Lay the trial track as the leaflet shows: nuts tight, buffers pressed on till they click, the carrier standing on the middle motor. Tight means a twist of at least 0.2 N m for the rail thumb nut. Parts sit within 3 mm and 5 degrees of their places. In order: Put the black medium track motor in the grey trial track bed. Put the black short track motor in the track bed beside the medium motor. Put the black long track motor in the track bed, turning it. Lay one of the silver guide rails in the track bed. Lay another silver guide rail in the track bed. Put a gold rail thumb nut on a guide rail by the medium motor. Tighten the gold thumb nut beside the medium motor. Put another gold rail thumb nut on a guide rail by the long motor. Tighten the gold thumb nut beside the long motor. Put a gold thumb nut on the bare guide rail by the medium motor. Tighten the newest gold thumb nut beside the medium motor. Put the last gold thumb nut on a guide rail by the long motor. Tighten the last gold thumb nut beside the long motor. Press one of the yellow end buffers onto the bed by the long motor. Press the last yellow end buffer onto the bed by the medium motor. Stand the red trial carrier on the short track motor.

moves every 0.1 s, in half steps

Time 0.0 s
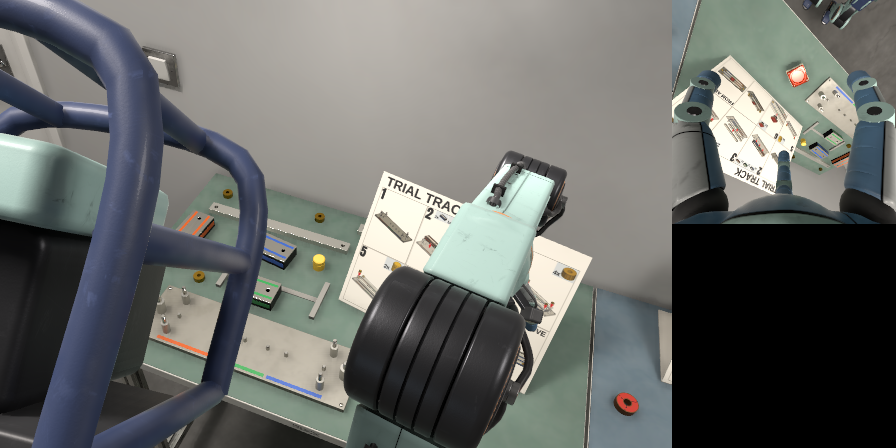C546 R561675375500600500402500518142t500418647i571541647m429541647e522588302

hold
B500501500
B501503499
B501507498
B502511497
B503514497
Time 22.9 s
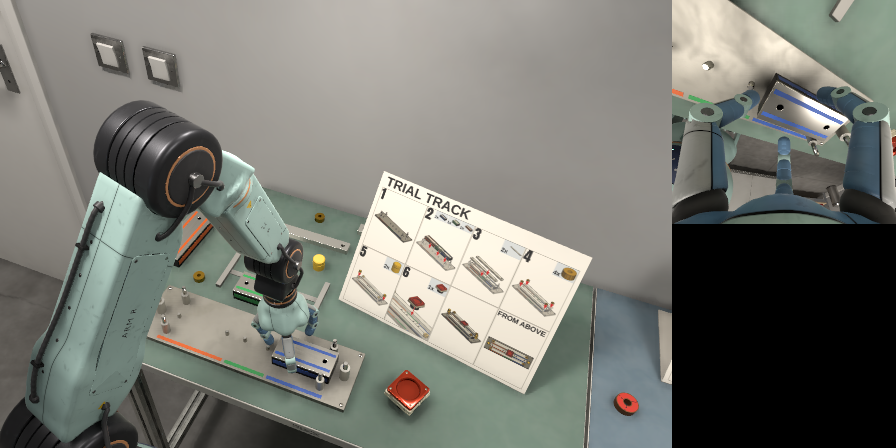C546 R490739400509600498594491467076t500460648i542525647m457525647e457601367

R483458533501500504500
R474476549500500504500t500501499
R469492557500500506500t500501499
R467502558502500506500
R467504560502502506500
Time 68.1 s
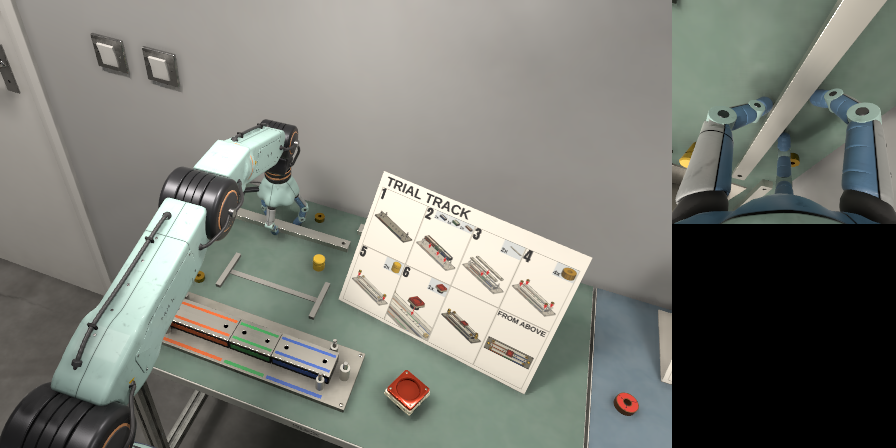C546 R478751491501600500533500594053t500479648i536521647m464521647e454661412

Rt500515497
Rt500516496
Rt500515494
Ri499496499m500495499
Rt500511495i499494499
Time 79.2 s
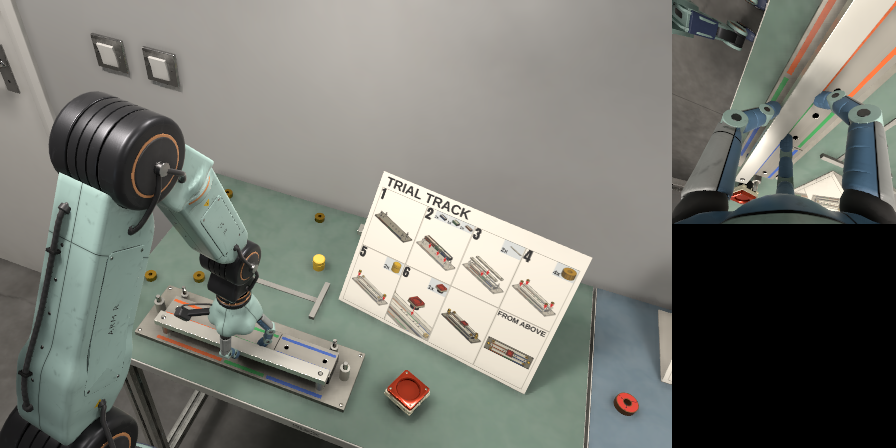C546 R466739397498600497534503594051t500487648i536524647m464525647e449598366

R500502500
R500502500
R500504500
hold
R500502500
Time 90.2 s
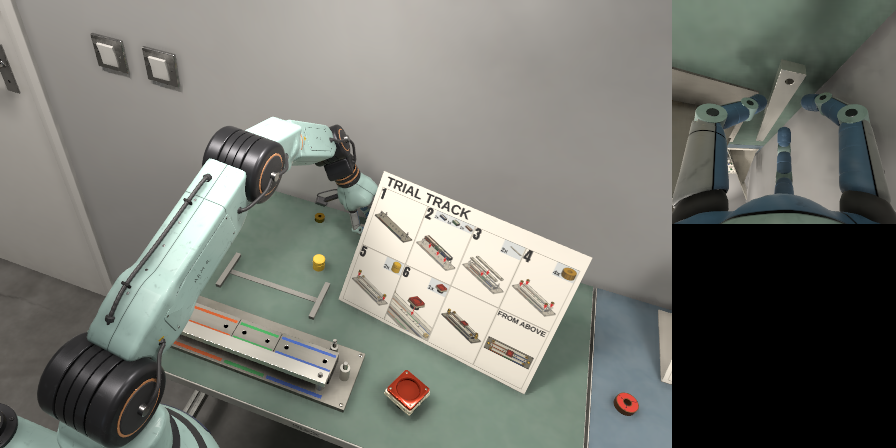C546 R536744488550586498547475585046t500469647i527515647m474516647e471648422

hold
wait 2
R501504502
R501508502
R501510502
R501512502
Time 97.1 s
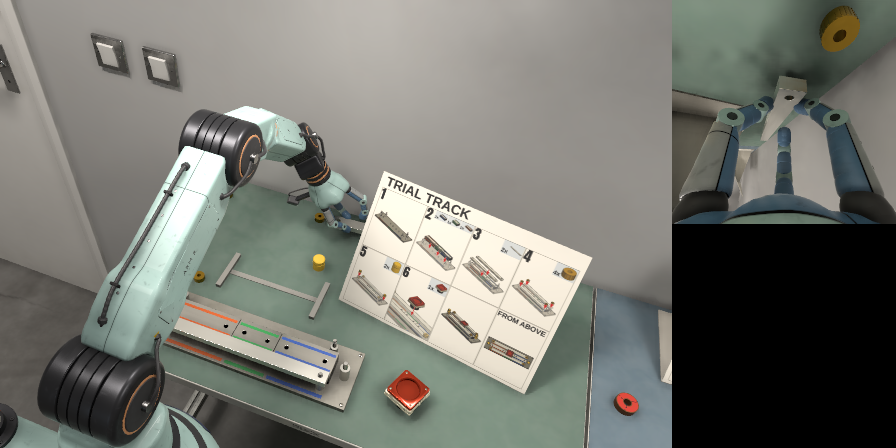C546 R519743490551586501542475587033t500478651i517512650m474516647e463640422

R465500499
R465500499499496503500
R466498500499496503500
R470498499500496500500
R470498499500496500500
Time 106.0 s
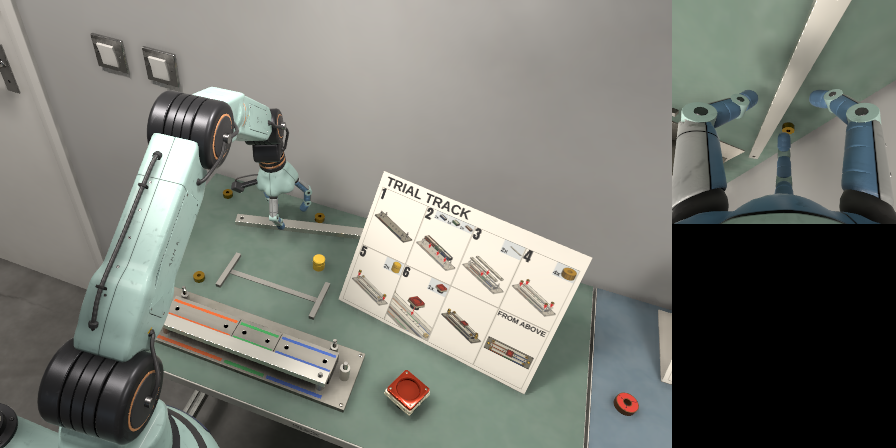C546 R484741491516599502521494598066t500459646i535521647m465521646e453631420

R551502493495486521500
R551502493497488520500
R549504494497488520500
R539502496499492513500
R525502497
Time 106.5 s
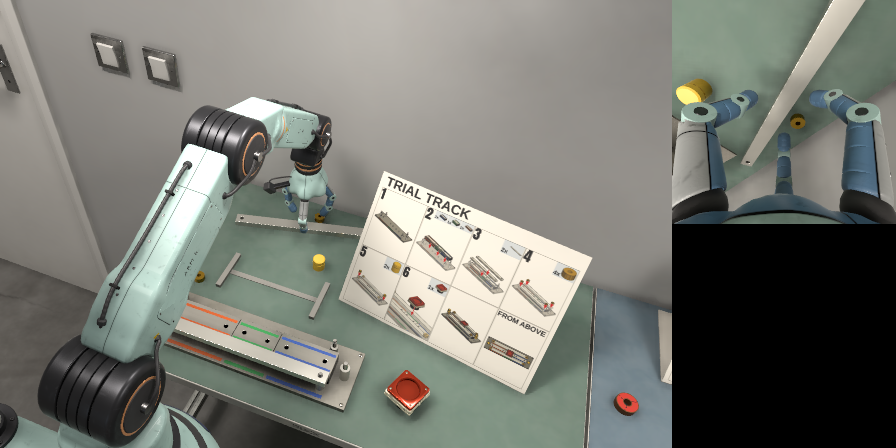C546 R495742490500600501512499599066t500459646i535521647m465521646e465637419

R512500498
R504500499500500500500
hold
hold
R503506503
R506512504499498498500
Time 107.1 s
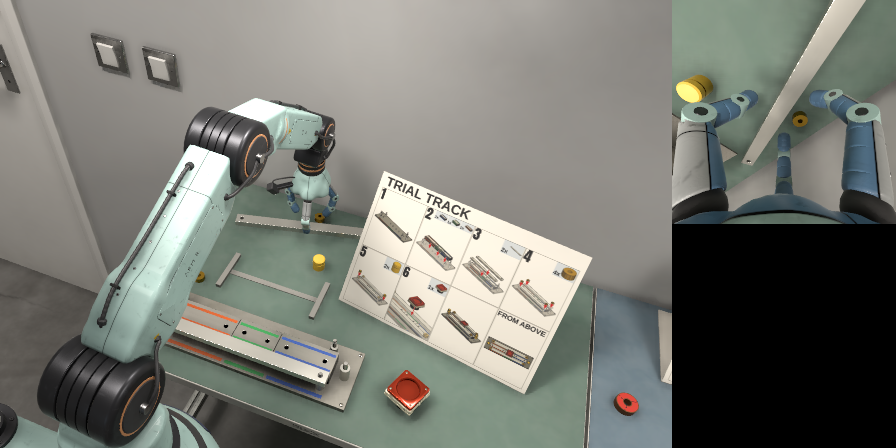C546 R496742490500600501512499599066t500459646i535521647m465521646e466638419

R508518503497496499500
R510518505
R508518505500498500500
R505518502
R503516501
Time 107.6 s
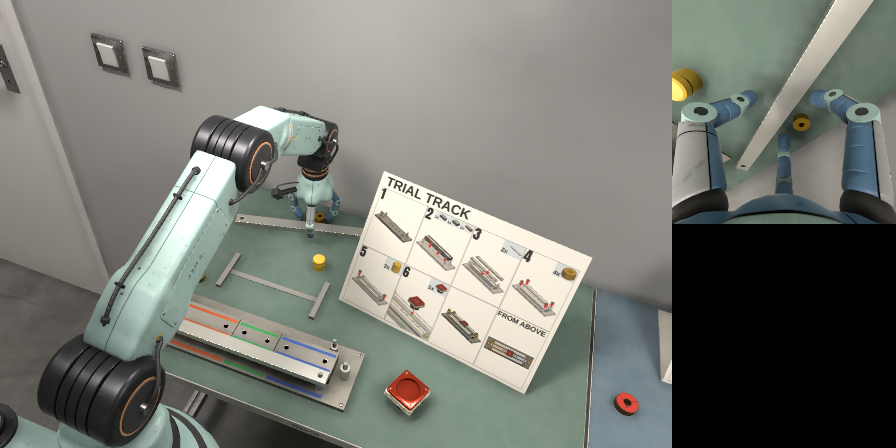C546 R499747491500600500509500600066t500459646i535521647m465521646e467643421

R501516502
hold
R500504500
hold
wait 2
R500502500
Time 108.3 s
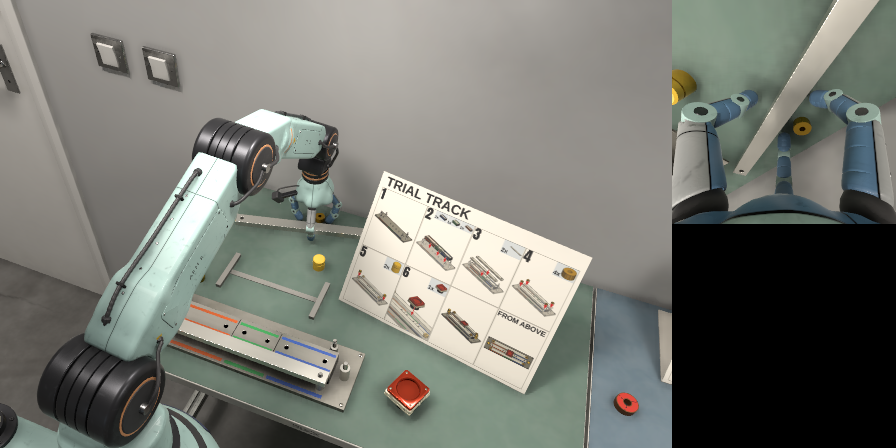C546 R499749491500600500510500600066t500459646i535521647m465521646e468644422

R500504500
R500504500
R500504500
R500506500
hold
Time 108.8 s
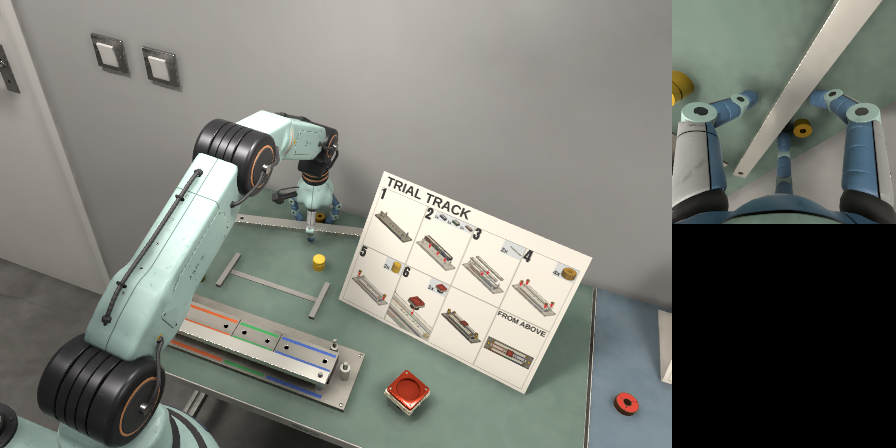C546 R499750491500600500510500600066t500459646i535521647m465521646e468645422

R500504500
hold
R499504498
R499506498
R500500500i501500500
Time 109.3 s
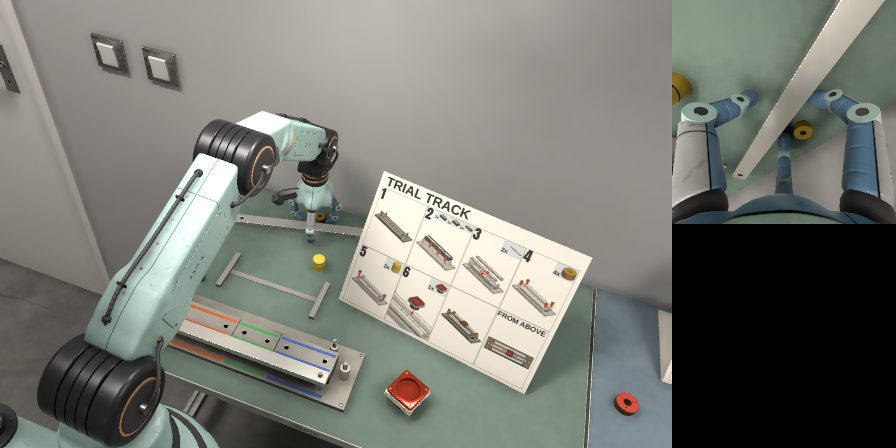C546 R499751491500600500510500600066t500459646i535521646m465521646e468645422

hold
hold
hold
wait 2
Rt500507500
Rt500507504
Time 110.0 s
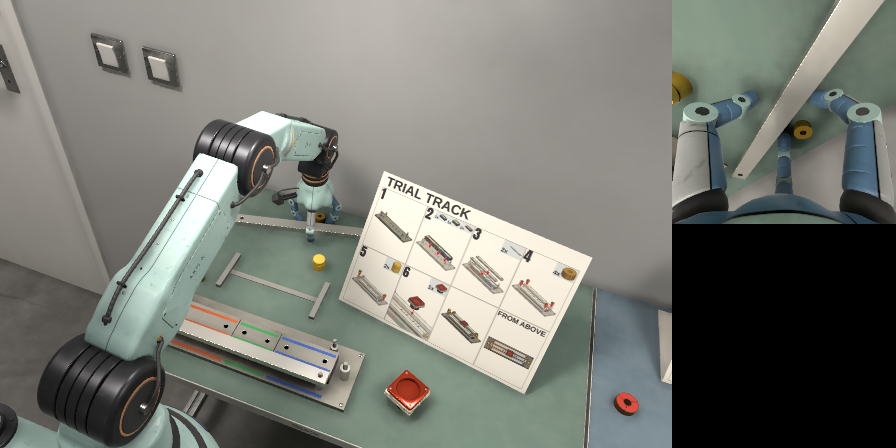C546 R499751491500600500510500600064t500462646i536521646m465521646e468645422

Rt500512501
Rt500514499
Rt500516498
Rt500513499
Rt500514498
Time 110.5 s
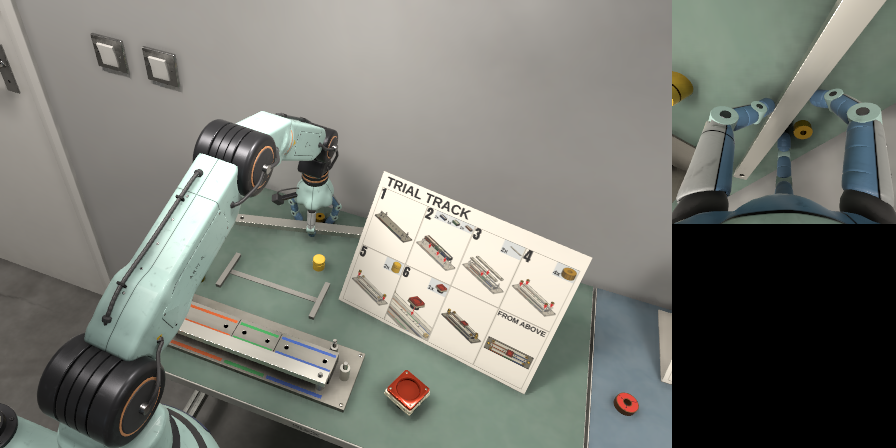C546 R499751491500600500510500600052t500480647i536520647m465521646e468645422

Rt500514497
Rt500515496
Rt500516495
Rt500515494i500497500
Ri500495500m500494500
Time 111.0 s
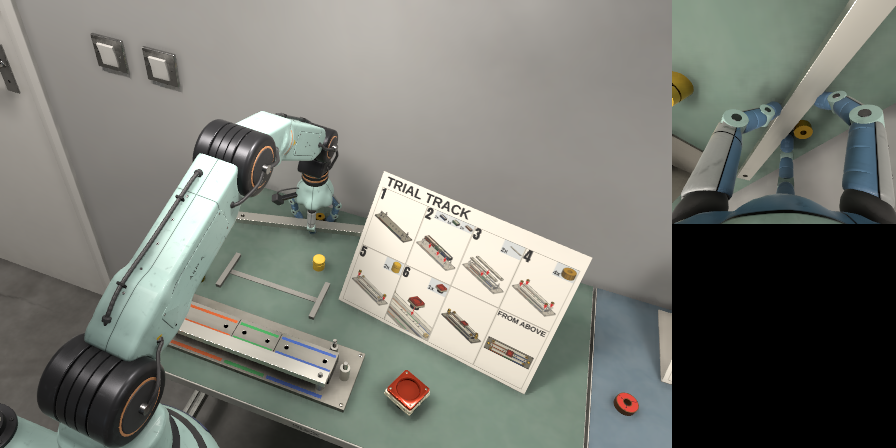C546 R499751491500600500510500600050t500488647i536525647m464526647e468645422

Ri499493500
hold
R500498500
R499492498
R499484498
R497476497
R494468496
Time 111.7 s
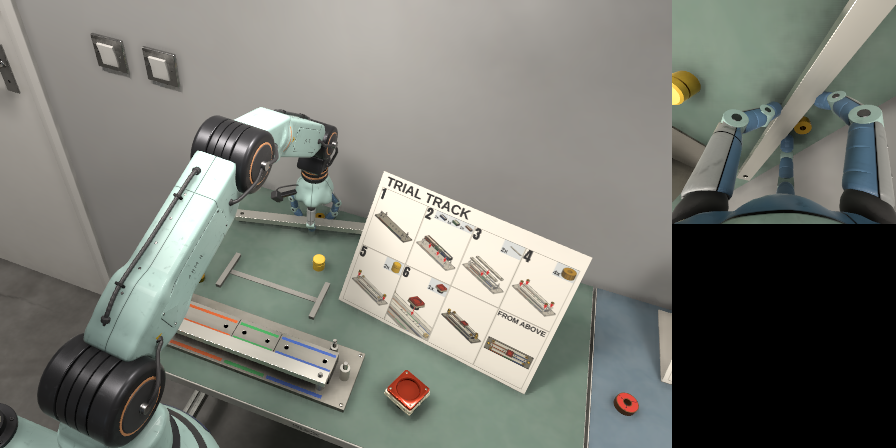C546 R498748490500600500510500600051t500488647i536525647m464526647e467643421

R490462497
R483458496
R472460494
R462464491
R459470488498502501500
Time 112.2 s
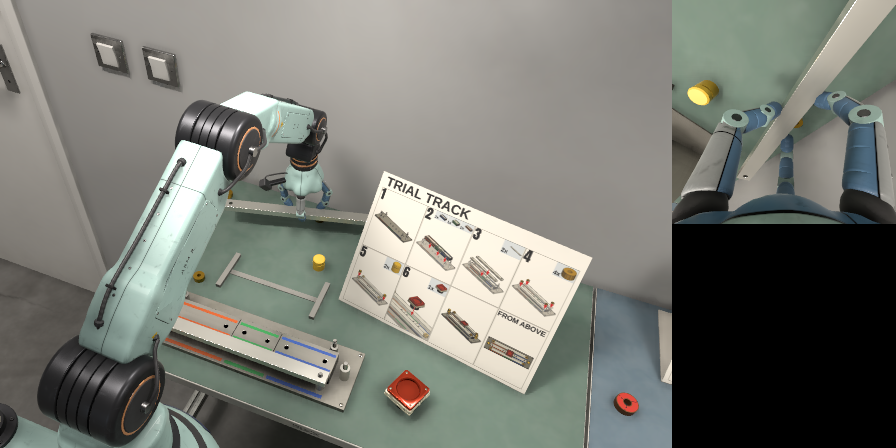C546 R491738488501600500510500600051t500489647i536525647m464526647e463634418

R456474487498504501500
R453476484500504500500
R453480480500506500500
R456482474
R462484470499504503500
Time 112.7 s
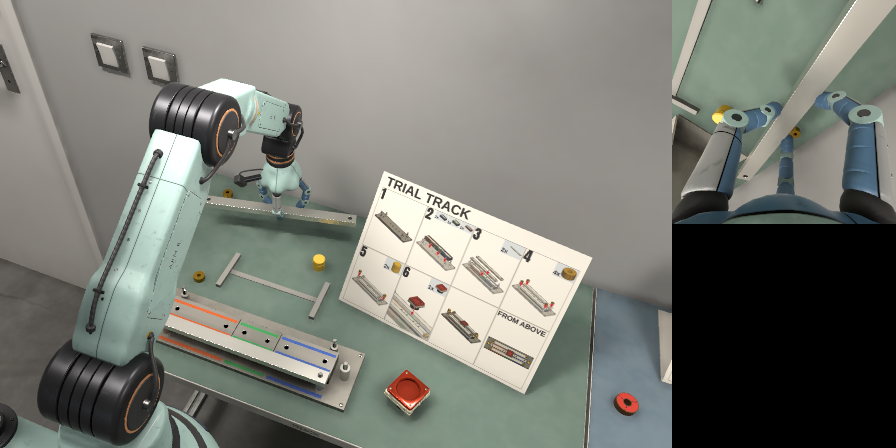C546 R479733483501600499514500599051t500489647i536525647m464526647e457624414

R466486462499506503500
R472490455500506500500
R477492453500506500500
R481494452498504501500
R483496451498504501500
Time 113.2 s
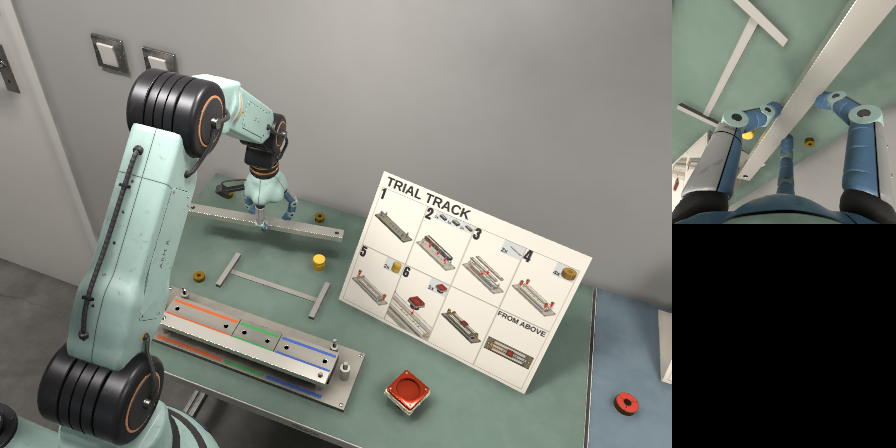C546 R472731471500600499519501598051t500489647i536525647m464526647e453615407

R485494450498506501500
R484494448498506501500
R486494448500506500500
R487496449500504500500
R489498451499504503500
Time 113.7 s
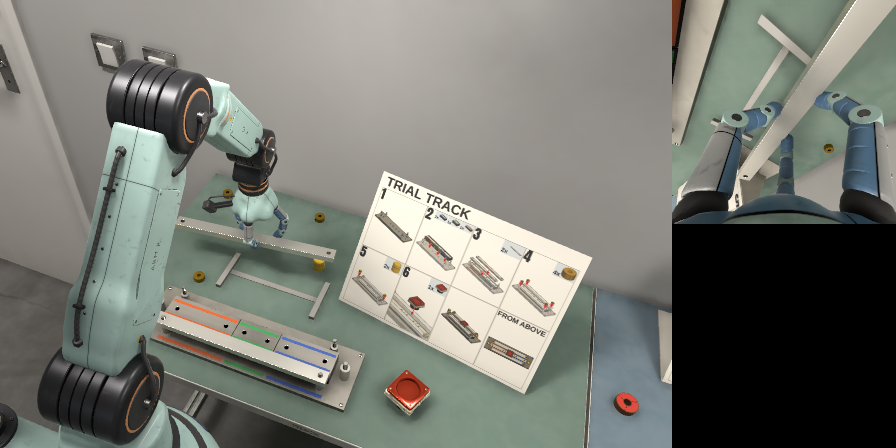C546 R469730457500600499524501597051t500489647i536525647m464526647e451607399

R493498449499506503500
R497496448498506501500
R501498448
R502500445498504501500
R506498448500506500500
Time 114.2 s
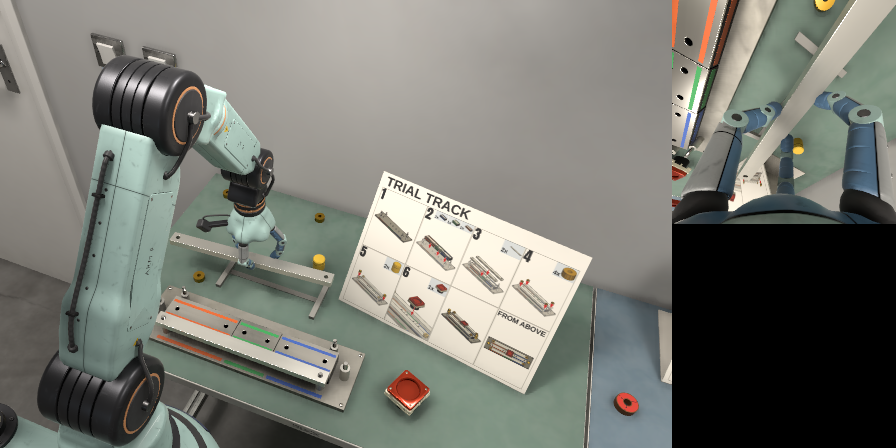C546 R468730443499600498528502596051t500489647i536525647m464526647e450602392

R509496447500506500500
R509498447498506501500
R510498449498506501500
R512498448
R512498448500504500500
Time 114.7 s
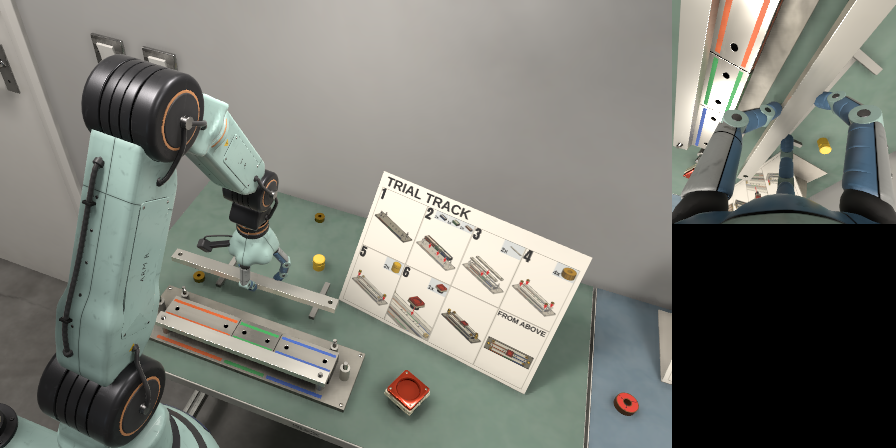C546 R471730428499600498533502594051t500489647i536525647m464526647e451597384

R510500449
R511500451
R510502455
R511502461
R508504471
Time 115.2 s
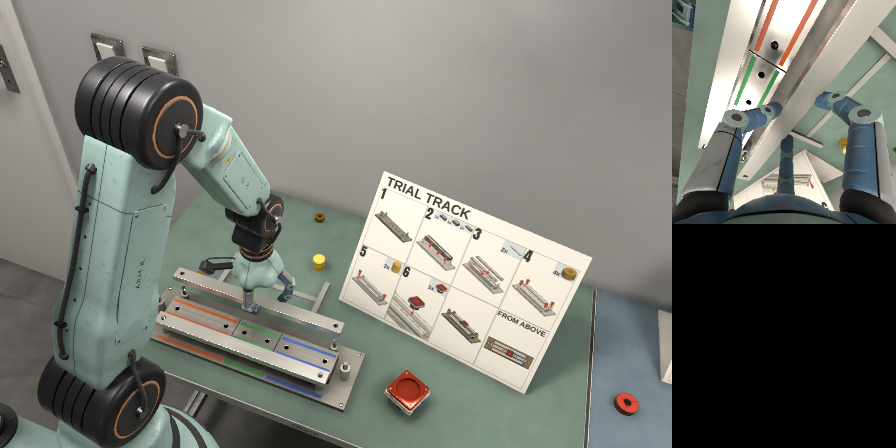C546 R474731417499600498534502594051t500489647i536525647m464526647e451595378

R505506479
R503506486
R503504490
hold
hold
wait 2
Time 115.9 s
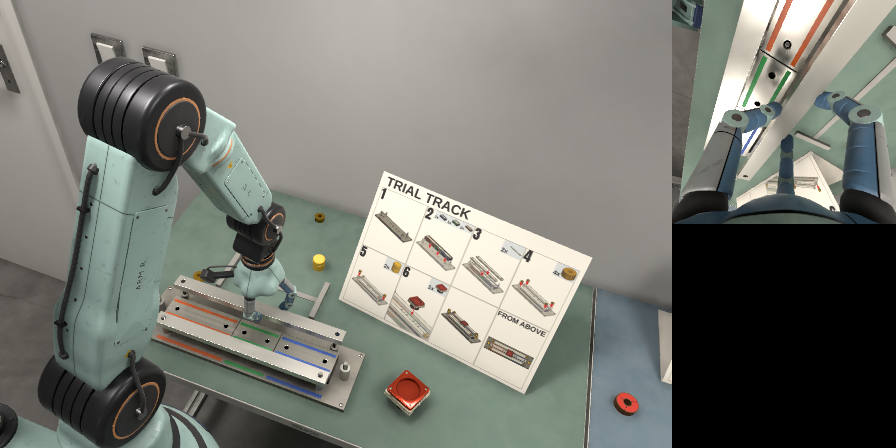C546 R475733414499600498534502594051t500489647i536525647m464526647e452595378

R496496501498500501500
R494498502
R496500501
R498502501
R500504500
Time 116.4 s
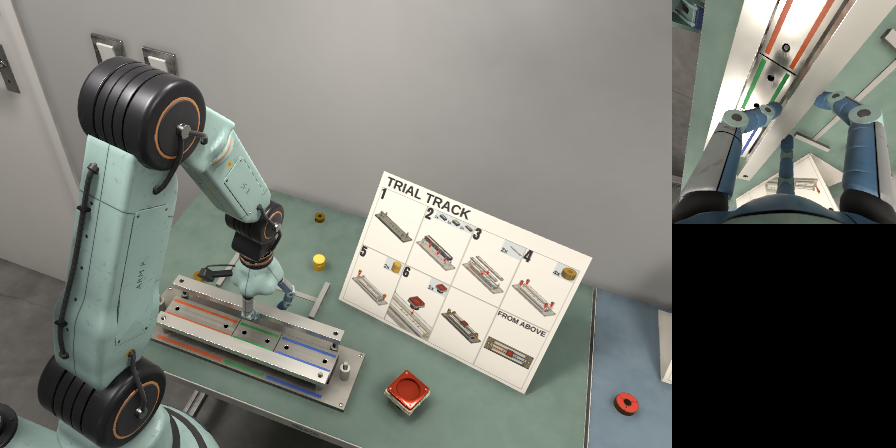C546 R474733414499600497534503594051t500489647i536525647m464526647e452595379

R500504500
R500502500
R500502500
R500504500
R500504500
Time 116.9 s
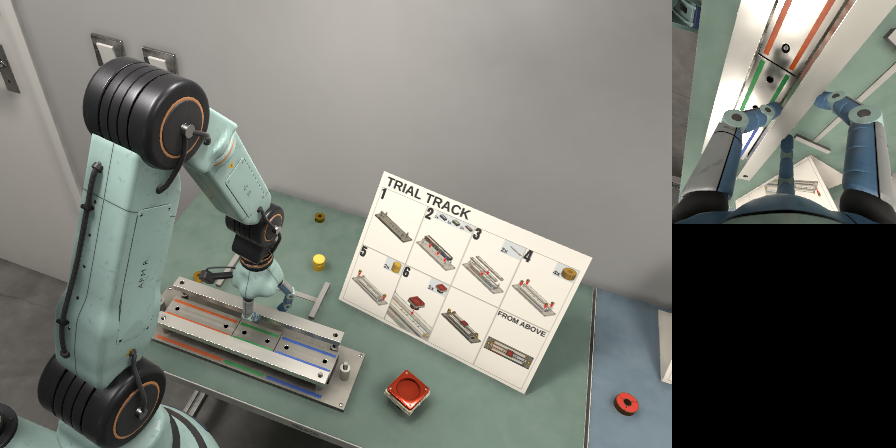C546 R474735414499600497534503594051t500489647i536525647m464526647e453596380

R500502500
R500502500
R500504500
R500504500
R500504500
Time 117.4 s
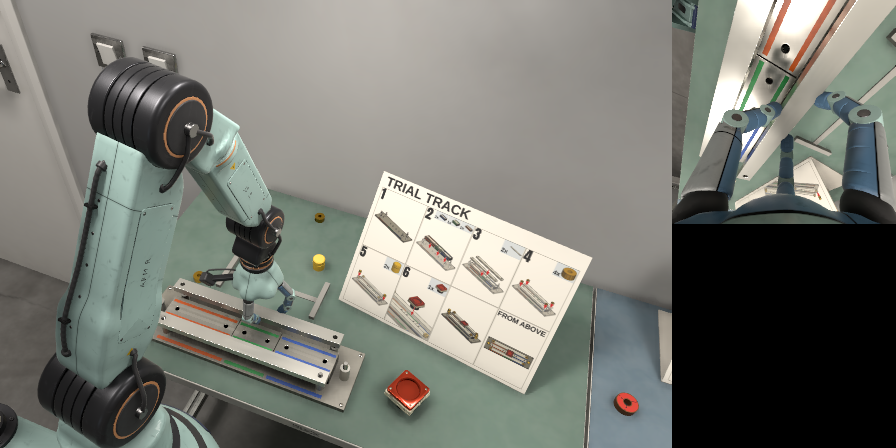C546 R474736414499600497534503594051t500489647i536526647m464526647e454597381

R500504500
R500504500
R500504500
R500504500
R500504500
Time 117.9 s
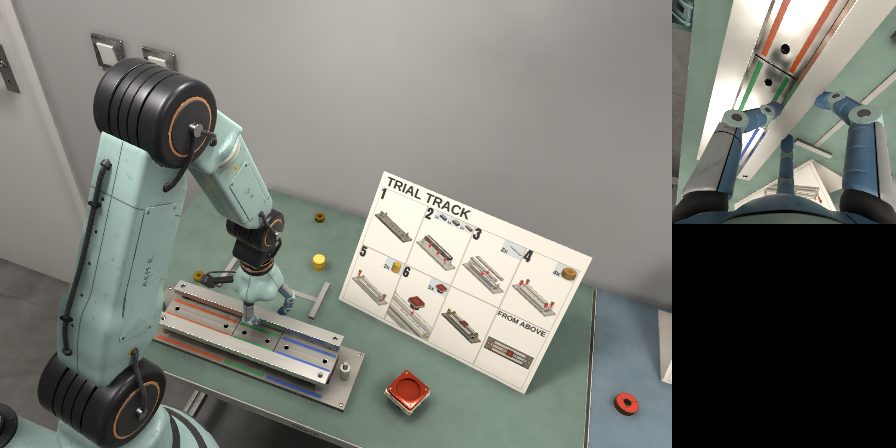C546 R474738414499600497534503594051t500489647i536526647m464526647e454597382

R499504498
R499504498
R500506500
R500506500
R501504502
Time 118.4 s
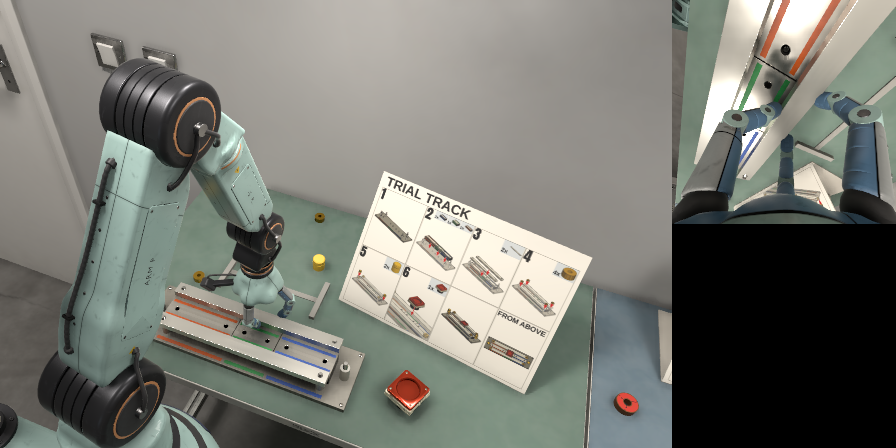C546 R474740414499600497534503594051t500489647i536526647m464526647e455598384

R500502500
R500502500
R500502500
R500504500
hold
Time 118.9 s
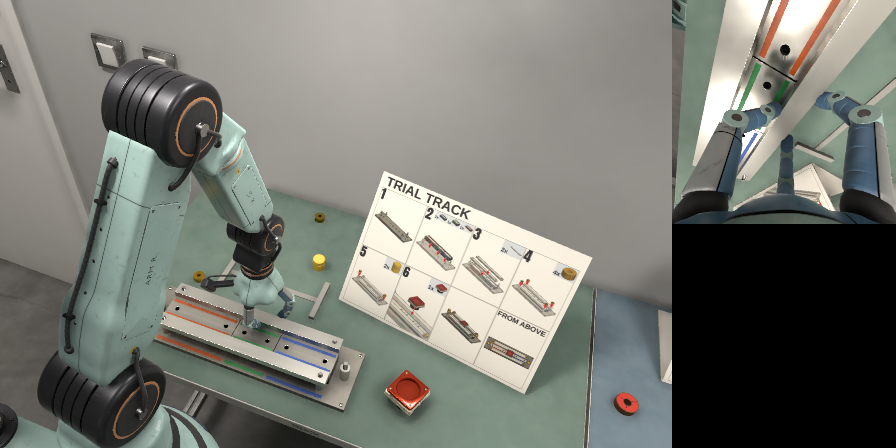C546 R474740414499600497534503594050t500489647i536526647m464526647e456599384

hold
Rt500497499
Rt500492498
Rt500492498
Rt500492498
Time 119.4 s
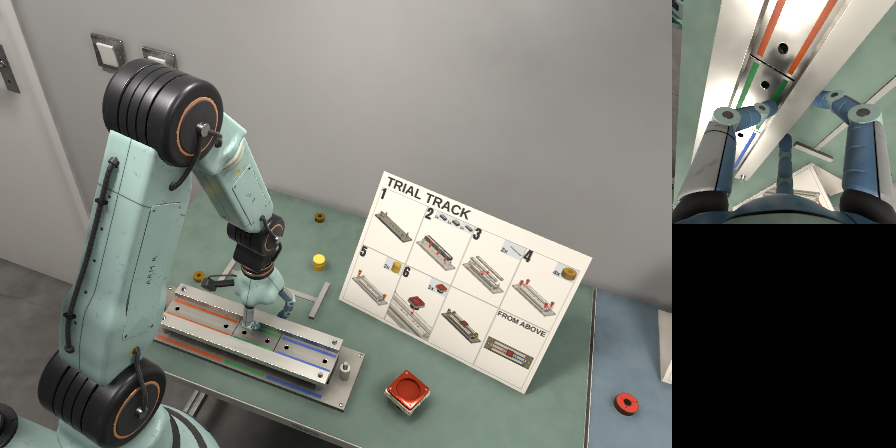C546 R475740415499600498534503594053t500482646i536523647m464523647e456599385

Rt500489500
Rt500490501
hold
hold
hold
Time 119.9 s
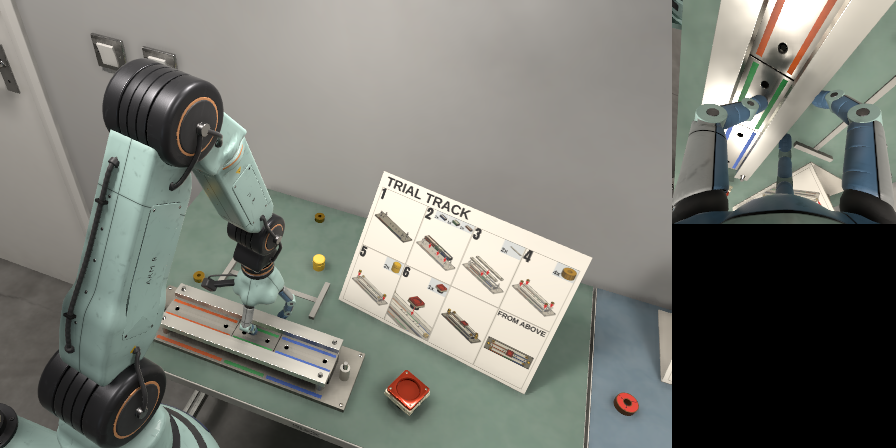C546 R475740415499600498534503594060t500470646i536523647m464523647e456599385

R499490498
R499476503
R500460506
R502452510t500500501
R509462522502500499500t500501501
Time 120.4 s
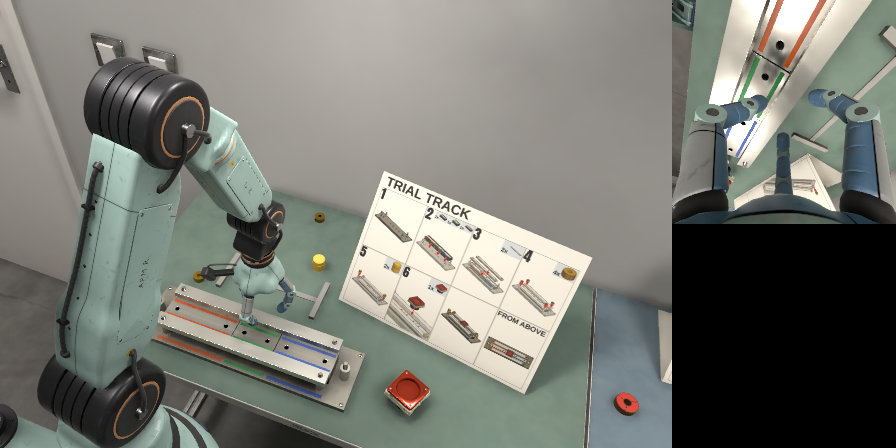C546 R475733416499600497534503594058t500470646i535519647m464519647e452595379

R513476534
R510490526
R504498509t500501500
hold
hold
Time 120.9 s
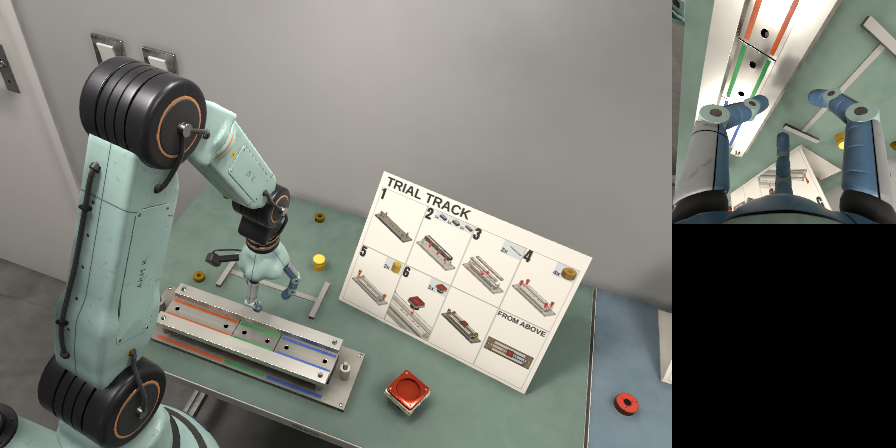C546 R477730421499600498534502594057t500471647i535519647m464519647e452595379

Rt500496501i503502501m497502501
Rt500481504i513508503m488508503
Rt500463504i525516503m475515503
Rt500459499i529518499m471518499
Rt500469496i523515497m477514497
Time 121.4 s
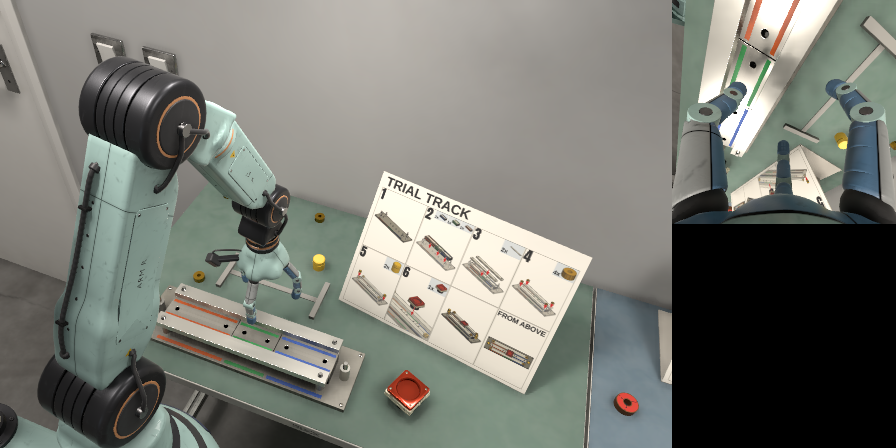C546 R477730421499600498534502594115t500437651i558533650m442533650e452595379

Rt500482496
Rt500490498
Rt500494498i502501499
Rt500497499
Rt500503500i498499500m501500500
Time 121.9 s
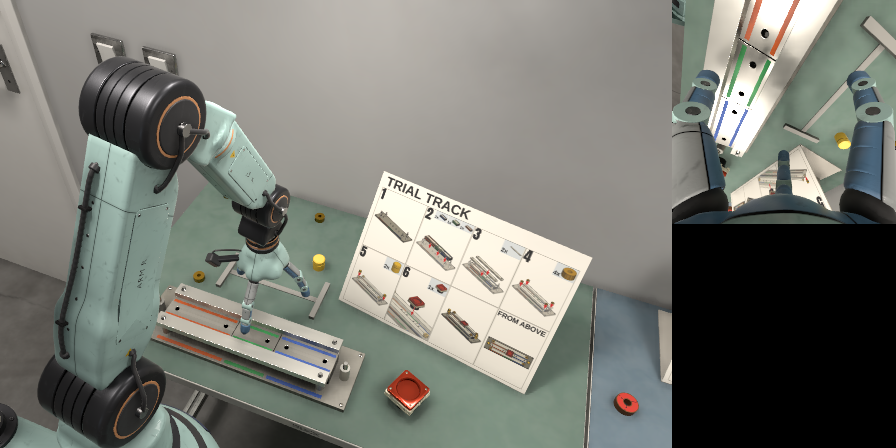C546 R477730421499600498534502594142t500417646i571541647m430540647e452595379

R501500502t500514500i490494499m510495499
R503500507t500513500
R503502514t500510499i491495499m509495499
R505502519t500506500i490494500m509494500
R510500526t500505500i489493500m510494500
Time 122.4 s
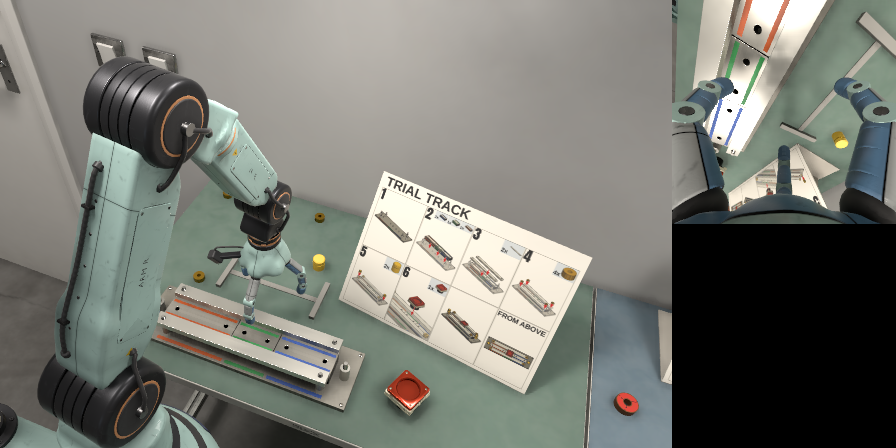C546 R477730423499600498534502594118t500432646i558533646m442533647e453596381

R512500532t500506500i489494500m510494500
R513500538t500506500i490494500m510494500
R514498542t500507500i489494500m510494500
R515498544t500508500i489494498m510494500
R514500542t500509500i490494494m510494496
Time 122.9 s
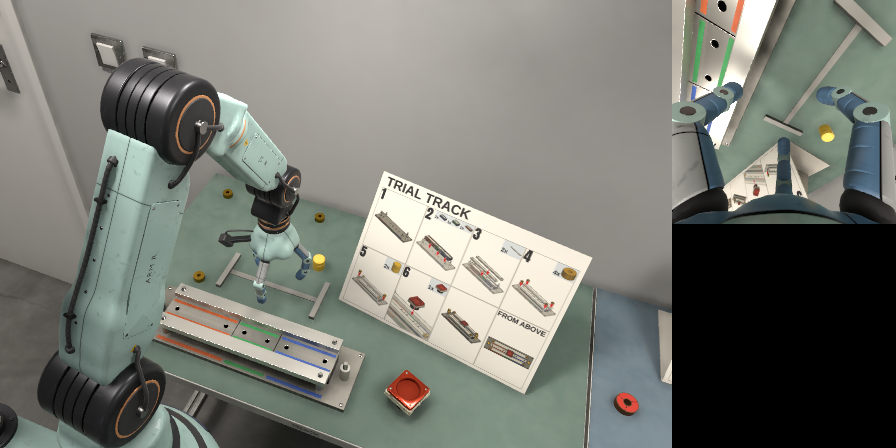C546 R481729434499600498534502594086t500443647i541524646m458524647e455600386

R515500544t500509500i490494490m511494492
R515500544t500509500i489493488m512493487
R515500544502500499500t500511496i491494492m510494490
R512500542t500512492i496498496m503498494
R513502544t500512489i497499499m502499498
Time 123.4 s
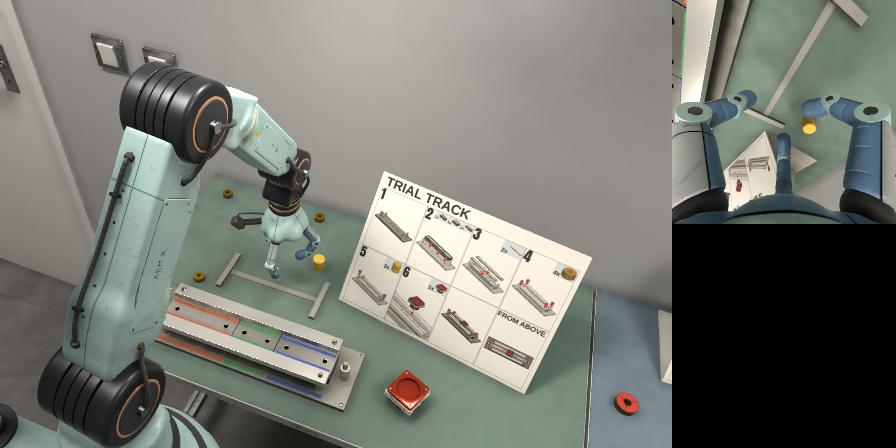C546 R485729446499600498534502594051t500459643i526515633m474515633e457604393

R516502545t500513490m502499500
R516500545t500508498i496497498m505497498
R514500542t500495504i499499500m502499500
R512502542t500496502
R513502544t500501496
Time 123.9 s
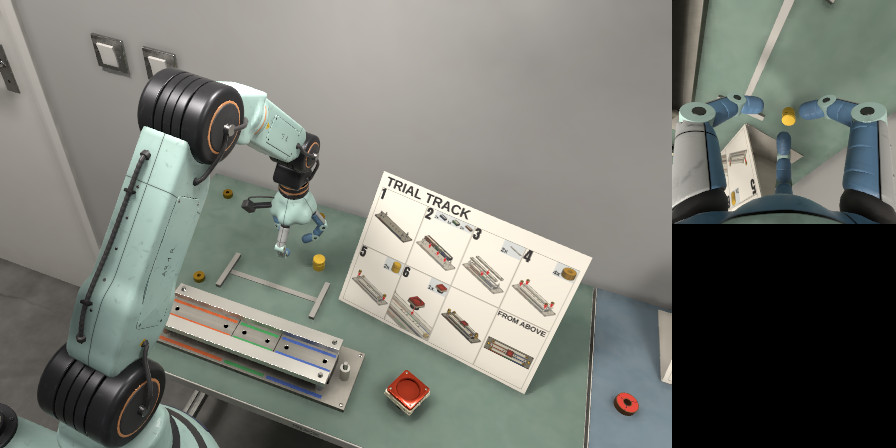C546 R489730458499600498534502594043t500466638i523513632m476513633e460610400

R515502544t500506494
R514502542502500499500
R514502542t500503498i494497497m506497497
R515500544t500501500i501501500m500501500
R515500544m499501500
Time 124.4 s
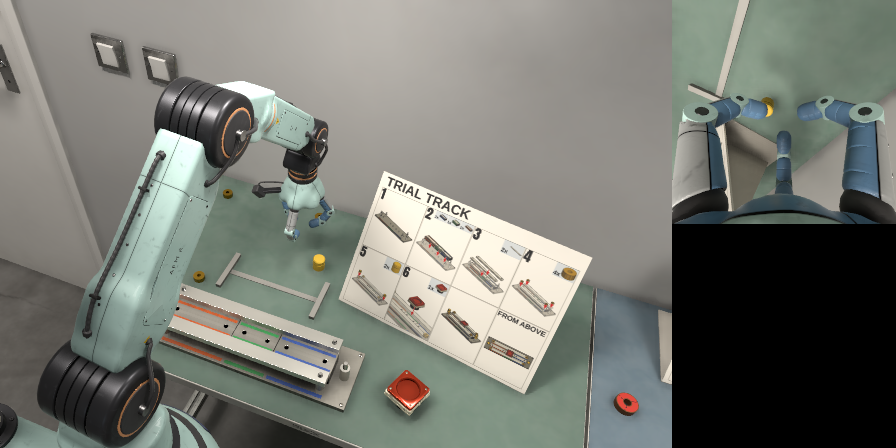C546 R493730469499600499534502594035t500472632i521512631m479512631e462617406

R513500544i503502501
R512502542
R515504544
R516508545
R513510544502500499500
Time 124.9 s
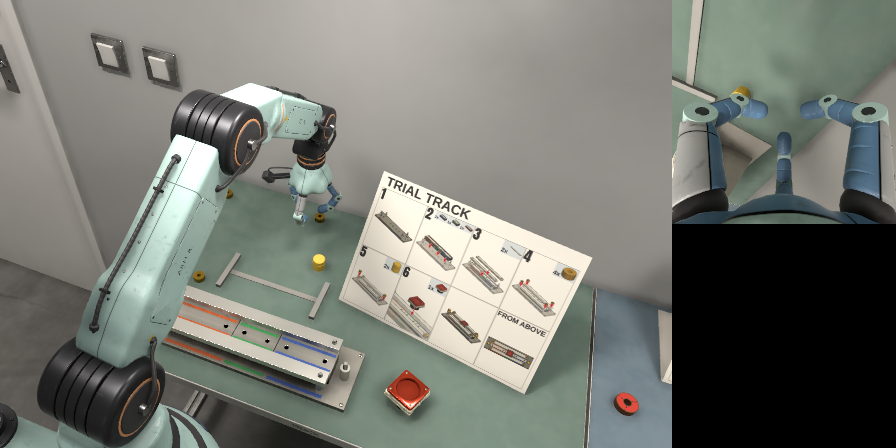C546 R496731482499600499534502594040t500472633i524514632m476514632e465627413

R512514542
R513518540
R515522537
R516526535
R514528531
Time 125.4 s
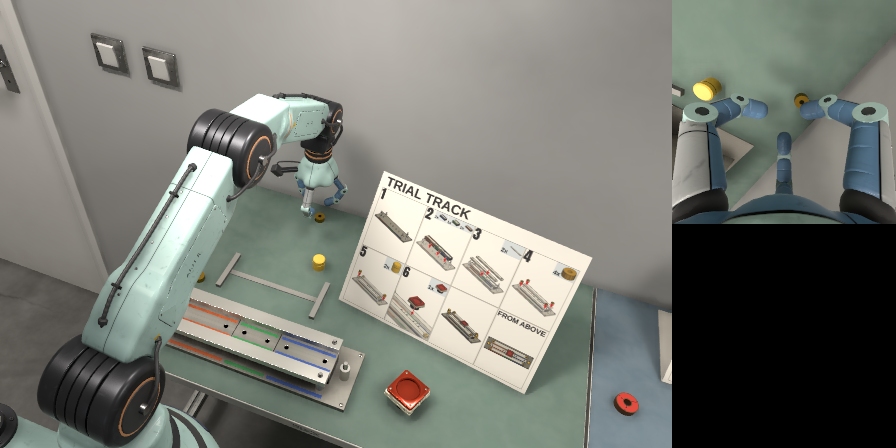C546 R500736492499600499534501594040t500472633i524514632m476514632e467640420

R511526528
R508522525
R506520521
R505516513502500499500
R504512509
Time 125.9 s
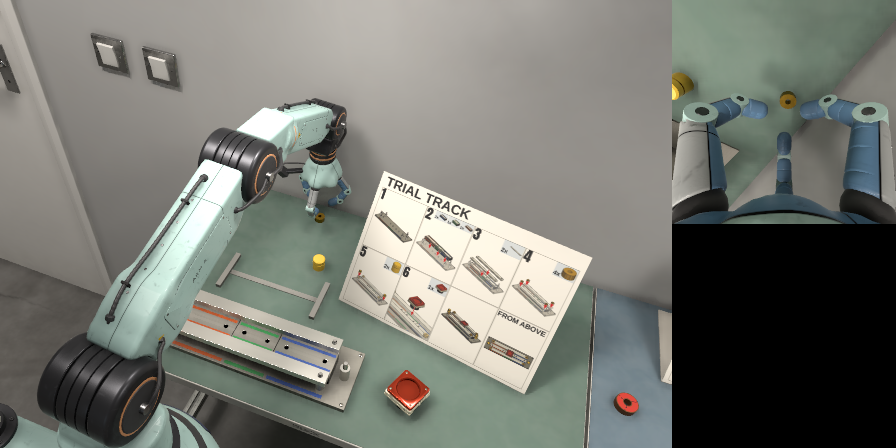C546 R502742498500600499534501594040t500472633i524514632m476514632e469650424

hold
R499502503
hold
hold
hold
R502504499
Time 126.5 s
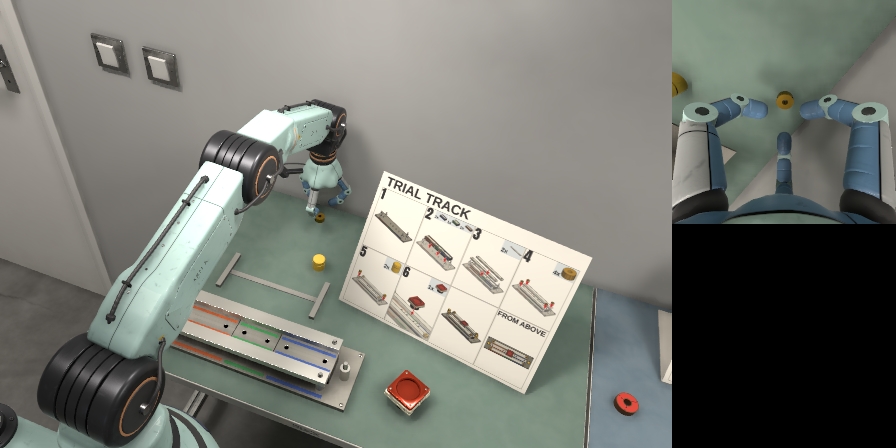C546 R502742499500600500534500594040t500472633i524514632m476514632e469651424

R503508501
R501510502
R499512503
R498512501
R500512500
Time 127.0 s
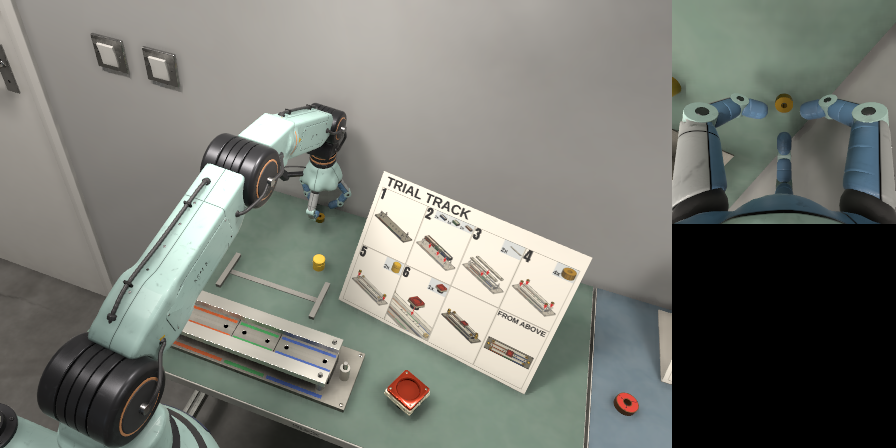C546 R502745499500600500534500594040t500472633i524514632m476514632e469653425

R500510500
R500512500
R500512500
R502512499
R503510501
